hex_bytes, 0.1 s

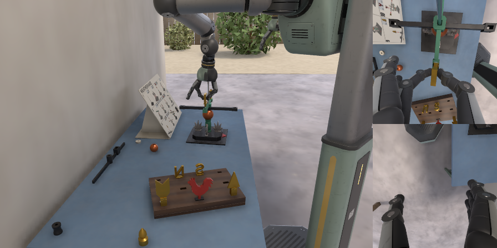R 488 176 1611, 0 100 0, -99 0 16, 126, tips 0 -75 145, 23 74 147, 0 74 147, -23 74 147. L 81 359 1265, -6 99 15, 98 9 -20, 4, tips 0 12 144, 23 -79 145, 0 -10 146, -23 -79 145. Base. Camera 609, -1 36 93, 100 2 0

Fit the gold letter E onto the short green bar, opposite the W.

80080080080080080000080080080080080080080080080080080080080180480F800800800FFF800800800800800800800800800800800800800800800
